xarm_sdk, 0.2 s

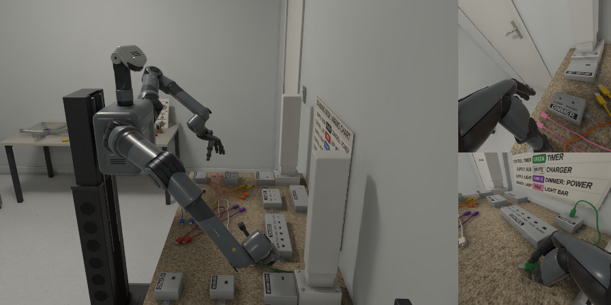R 563 -319 22, -37 42 -83, 84 53 -10, 0, tips 16 35 124, 24 56 125, 6 44 67, -13 41 60. L 370 411 147, 10 -6 -99, -56 -83 -1, 96, tips 17 13 122, 29 -106 123, 6 -107 125, -18 -107 121. Base. Camera 497 -1399 808, -3 94 -34, 100 3 0
right.set_servo_cartesian([563.1, -319.0, 21.7, -172.9, -33.2, 118.5])
right.set_gripper_position(0)
right.move_thumb(15.9, 34.5, 123.8)
right.move_index(24.3, 56.3, 125.4)
right.move_middle(5.6, 43.7, 67.4)
right.move_ring(-13.3, 41.2, 59.8)
left.set_servo_cartesian([370.3, 411.1, 147.1, -179.7, -6.4, -33.9])
left.set_gripper_position(850)
left.move_thumb(16.8, 12.6, 122.0)
left.move_index(29.1, -106.0, 123.5)
left.move_middle(5.6, -106.9, 124.6)
left.move_ring(-18.0, -107.0, 121.0)
base.move(0.0, 0.0, 0.0)

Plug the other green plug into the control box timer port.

right.set_servo_cartesian([567.2, -313.6, 43.4, -172.9, -33.2, 118.3])
right.set_gripper_position(1)
right.move_thumb(23.3, 72.2, 105.9)
right.move_index(21.3, 20.5, 103.5)
right.move_middle(5.6, 44.2, 64.9)
right.move_ring(-13.3, 42.2, 59.0)
left.set_servo_cartesian([370.0, 411.4, 147.3, -179.7, -6.4, -33.9])
base.move(0.1, 0.0, 0.0)
